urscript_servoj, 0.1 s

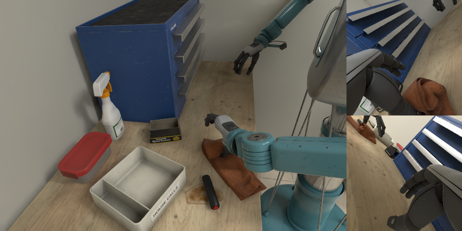R joints 65 49 -108 100 2 4 58, 405 -94 62, 15 36 -92, 36 85 39, 51, tips 15 14 124, 21 79 125, 4 79 125. L joints -35 37 15 103 117 -36 -94, 321 349 44, 46 -25 -85, -67 53 -52, 95, tips 15 8 124, 22 -104 125, 4 -100 127. Torso joints 466. Base. Camera 95 837 512, 51 -64 -57, -82 -57 -9
servoj([1.1369, 0.8524, -1.8802, 1.7535, 0.0277, 0.0686, 1.0134]) # right
rq_move(121) # right
set_thumb([0.015, 0.014, 0.124]) # right
set_index([0.021, 0.079, 0.125]) # right
set_middle([0.004, 0.079, 0.125]) # right
servoj([-0.6062, 0.6408, 0.2692, 1.7976, 2.0386, -0.6365, -1.6457]) # left
rq_move(3) # left
set_thumb([0.015, 0.008, 0.124]) # left
set_index([0.022, -0.104, 0.125]) # left
set_middle([0.004, -0.100, 0.127]) # left
set_torso([0.466])
set_base([0.000, 0.000, 0.0000])

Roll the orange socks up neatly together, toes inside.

servoj([1.1375, 0.8532, -1.8805, 1.7541, 0.0278, 0.0687, 1.0135]) # right
set_thumb([0.015, 0.013, 0.124]) # right
set_index([0.021, 0.079, 0.126]) # right
set_middle([0.004, 0.080, 0.126]) # right
servoj([-0.7042, 0.8383, 0.2105, 1.9047, 1.8756, -0.4515, -1.3635]) # left
rq_move(0) # left
set_thumb([0.017, 0.024, 0.118]) # left
set_index([0.022, -0.106, 0.124]) # left
set_middle([0.004, -0.107, 0.125]) # left
set_base([0.000, 0.000, -0.0004])
